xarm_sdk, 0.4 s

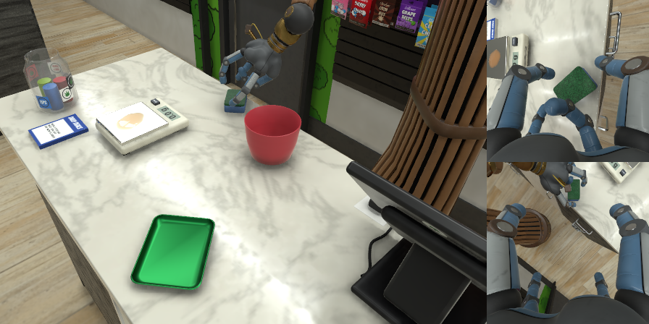R 600 -66 338, 1 33 -94, 68 -70 -23, 195, tips 0 -110 179, 109 0 179, 0 109 179, -109 0 179. L 637 178 61, 61 -1 -79, -3 -100 0, 140, tips 0 80 179, 47 0 179, 0 -80 179, 26 0 113. Camera 538 1262 668, 6 -77 -64, -100 -7 0
right.set_servo_cartesian([599.7, -66.5, 338.5, -166.2, -13.5, 41.0])
right.set_gripper_position(850)
right.move_thumb(0.0, -109.6, 178.9)
right.move_index(109.4, -0.1, 179.0)
right.move_middle(0.0, 109.5, 179.0)
right.move_ring(-109.4, -0.1, 179.0)
left.set_servo_cartesian([636.6, 178.1, 61.2, -179.8, -37.8, -1.7])
left.set_gripper_position(608)
left.move_thumb(0.0, 79.5, 178.5)
left.move_index(47.3, 0.0, 179.0)
left.move_middle(0.0, -79.8, 178.9)
left.move_ring(25.9, 0.0, 113.1)

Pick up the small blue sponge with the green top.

right.set_servo_cartesian([599.9, -66.2, 338.4, -166.2, -13.5, 41.0])
right.move_index(109.3, -0.1, 179.0)
right.move_middle(0.0, 109.3, 179.0)
right.move_ring(-109.3, -0.1, 179.0)
left.set_servo_cartesian([635.3, 176.8, 26.3, -179.8, -37.9, -1.8])
left.set_gripper_position(607)
left.move_thumb(0.0, 79.4, 178.5)
left.move_index(47.4, 0.0, 178.9)
left.move_middle(0.0, -80.3, 179.0)
left.move_ring(25.7, 0.0, 113.8)
